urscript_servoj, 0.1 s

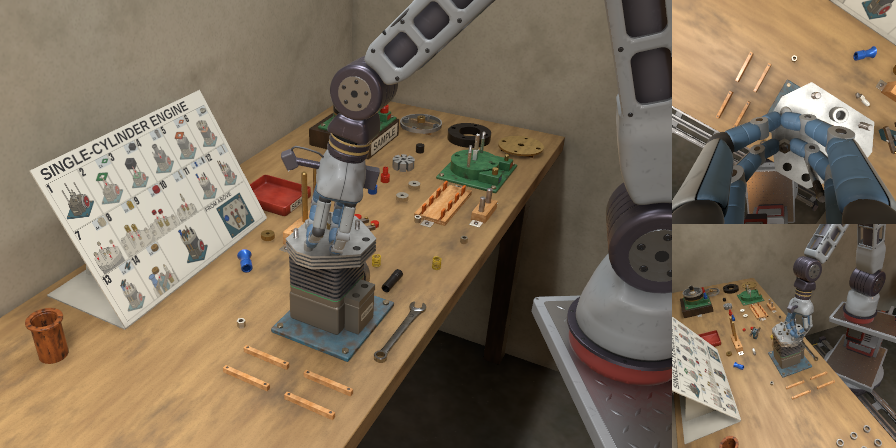R joints 20 11 126 8 30 65, 724 -139 191, 23 -1 -97, -1 -100 1, 0, tips 19 -9 143, 18 4 141, -18 13 146, -18 -13 146. Torso joints 399. Base. Camera 752 757 761, -4 -85 -52, -100 5 0
servoj([0.3434, 0.1965, 2.2066, 0.1339, 0.5223, 1.1295])
rq_move(255)
set_thumb([0.019, -0.009, 0.143])
set_index([0.018, 0.004, 0.141])
set_middle([-0.018, 0.013, 0.146])
set_ring([-0.018, -0.013, 0.146])
set_torso([0.399])
set_base([0.000, 0.000, 0.0000])

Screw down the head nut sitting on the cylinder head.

servoj([0.3767, 0.1784, 2.2465, 0.3039, 0.4751, 0.7389])
set_thumb([0.019, -0.009, 0.142])
set_index([0.018, 0.004, 0.140])
set_middle([-0.018, 0.012, 0.145])
set_ring([-0.018, -0.012, 0.145])
set_base([0.000, 0.000, 0.0001])
